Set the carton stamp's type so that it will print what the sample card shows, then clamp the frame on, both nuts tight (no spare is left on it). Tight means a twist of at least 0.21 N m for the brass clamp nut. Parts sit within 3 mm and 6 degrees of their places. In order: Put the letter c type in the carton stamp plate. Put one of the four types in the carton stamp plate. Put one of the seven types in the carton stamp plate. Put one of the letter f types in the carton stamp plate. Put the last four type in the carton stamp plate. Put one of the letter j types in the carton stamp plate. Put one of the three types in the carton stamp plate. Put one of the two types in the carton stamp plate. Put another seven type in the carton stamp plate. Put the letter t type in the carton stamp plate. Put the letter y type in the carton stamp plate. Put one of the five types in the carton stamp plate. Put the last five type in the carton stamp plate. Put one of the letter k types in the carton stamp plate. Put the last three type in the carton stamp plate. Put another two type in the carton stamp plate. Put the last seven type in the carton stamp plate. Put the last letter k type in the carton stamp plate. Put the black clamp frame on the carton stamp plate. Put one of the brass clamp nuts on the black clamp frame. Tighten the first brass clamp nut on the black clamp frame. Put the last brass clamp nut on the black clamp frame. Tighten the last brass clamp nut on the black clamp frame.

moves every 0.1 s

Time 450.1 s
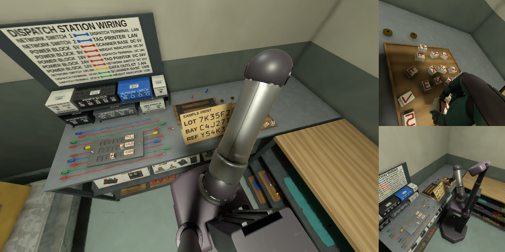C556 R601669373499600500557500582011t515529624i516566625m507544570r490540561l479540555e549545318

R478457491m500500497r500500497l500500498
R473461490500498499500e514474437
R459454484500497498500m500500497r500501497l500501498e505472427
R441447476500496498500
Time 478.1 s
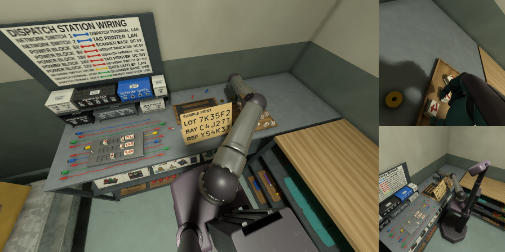C556 R603678430501600494599500511025t515519624i515575625m506543574r490540566l479540559e571599343

hold
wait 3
R497498499
hold
hold
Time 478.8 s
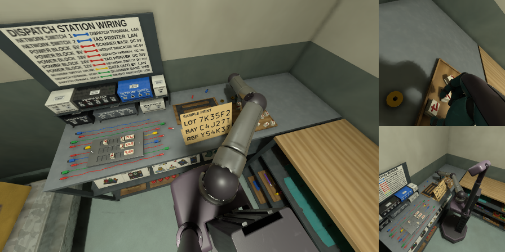C556 R603678430500600494599500511025t515519624i515575625m506543574r490540566l479540559e571599343

hold
hold
R500506498
R502512498
R502517498
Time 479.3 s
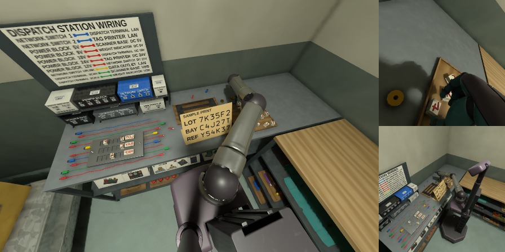C556 R603681430500600494599500511025t515519624i515575625m506543574r490540566l479540559e571600343

R501515498
R500510499
hold
hold
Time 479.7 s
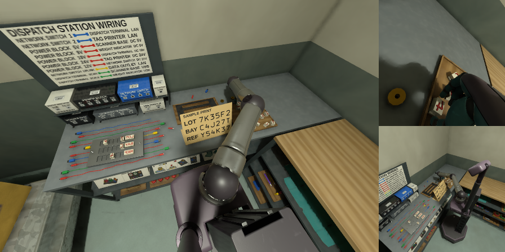C556 R603684430500600494599500511025t515519624i515575625m506543574r490540566l479540559e571602344

hold
hold
R500500498t500504500i500495500
hold
R499500498t500504500i500495500
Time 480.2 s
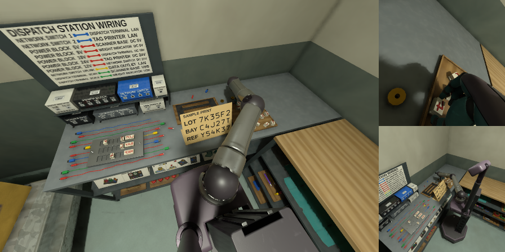C556 R604684430500600494599500511020t515522624i515571625m506543574r490540566l479540559e571603344

Rt500503500i500495500
Rt500503500i500495500
Rt500503500i500495500
Rt500503500i500495500
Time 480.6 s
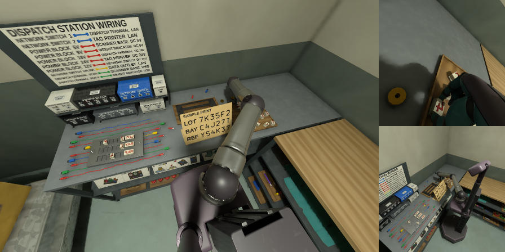C556 R603684430500600494599500511015t515525624i515566626m506543574r490540566l479540559e571603344

R499498499t500499500i500499500
R500493499t500506499i501493498m500500499r500500499l500500499
R499486498t501513497i502487496m500500497r500500497l500500497
R498476497t501518496i502484495
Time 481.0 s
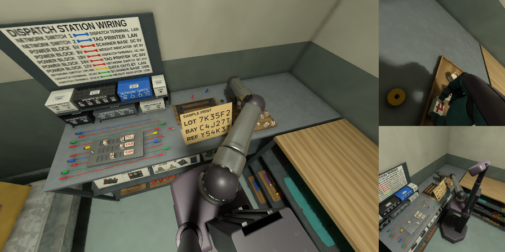C556 R603682430501600494599500511013t515526624i516564625m507543572r490540564l479540558e571602343

R494470496m500500497r500500497l501500497
R481471493i502484495m500500497r500500497l501501498
R464476489499500499500m500500497r500500497l501501498
R442484483499499499500t502517495m500500497r500500497l500500498
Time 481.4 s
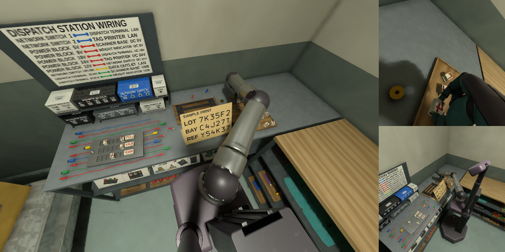C556 R597675428501600494599500511012t515526624i515564625m507543568r490540561l479540555e571595342

R425491477498498498500
R414496473498497498500m500500497r500501497l500500498
R409499471498496498500
R408501470498495499500i503483494m500500497l500501498
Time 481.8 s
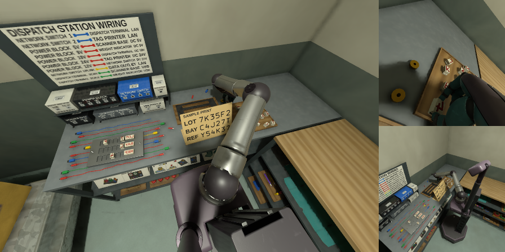C556 R576673422503600493599498514012t515527624i515564625m507544565r490541558l479540553e567585341

R408502469498493499500m500501498r499501499
R409501467498492499500
R409500466498491498500
R408499465498490498500i502484495m500501499r500501499l500501499
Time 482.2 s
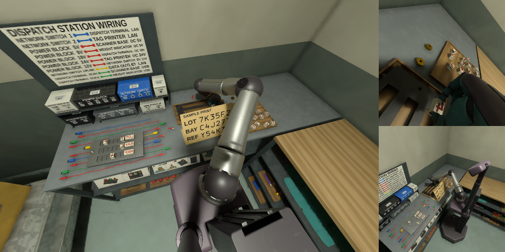C556 R544674412506599491597496523013t515527624i516564625m507544563r490541557l478541551e558579343

R407498464498489498500
R407498462499487498500e460494509
R406499461499486498500e458499510
R407499462499485498500e454501510
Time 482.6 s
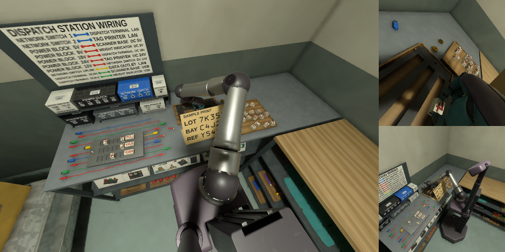C556 R520674403509599491594495534013t515527624i515564625m507545562r490542556l478542551e546577346

R408500463498484498500
R410500463499483498500
R410500461499481499500
R411499458499480498500
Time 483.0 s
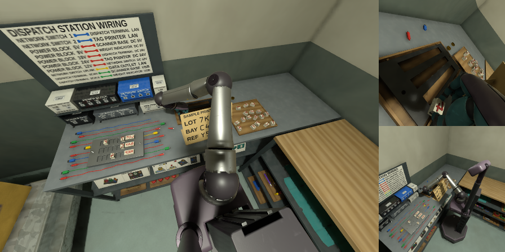C556 R488674391513599492585493552013t515527624i515564625m507545562r490542556l478542551e530577348

R412498456499478498500
R412498454499477498500e441508496
R413498453499476498500e441510493
R413498452499475498500e440512490
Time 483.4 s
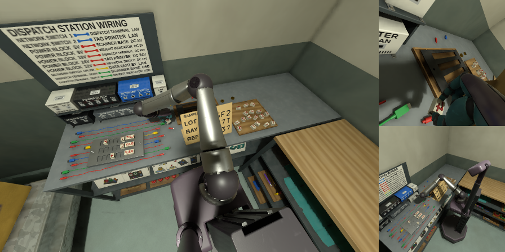C556 R464673380517598494572492569013t515527624i515564625m507545562r490542556l478542551e512579348

R414497452500474498500e439511486
R414497451500473499500t500516496i503483495r500501500
R415498449500472499500
R416499449501470498500
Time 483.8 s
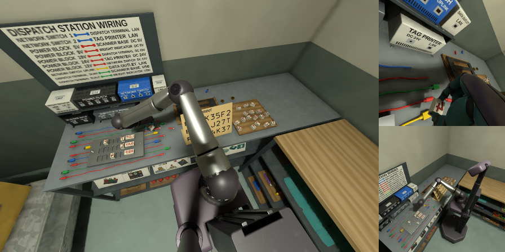C556 R438673366520598499550491586013t515526624i516564625m507545562r490543556l478542551e494582343

R418500448501469498500
R418501447501467498500
R419501446501466499500t502517495
R421502446501466499500
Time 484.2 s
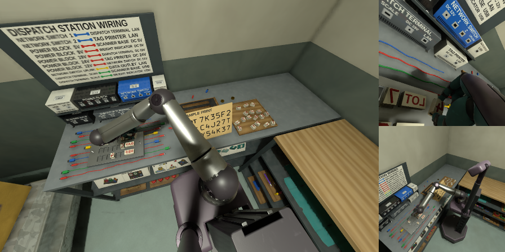C556 R409673349522597508514489598013t514526624i516564626m507545562r490543556l478542551e477585334

R426503448502466499500e458516467
R438506456502471499500
R452507466501476500500
R470507479
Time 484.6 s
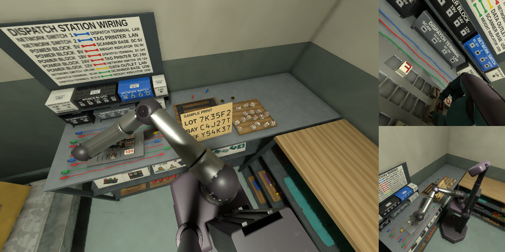C556 R390675337520597515484488598013t515527624i516564626m507545562r490543556l478542551e465590325

R484505489500491501500
hold
R498502498
hold
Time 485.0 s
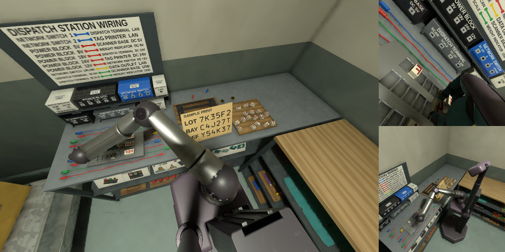C556 R387676335518597516479488597013t515527624i516564626m507545562r490543556l478542551e463591324

hold
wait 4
R503499500
R504499500t503517495
hold
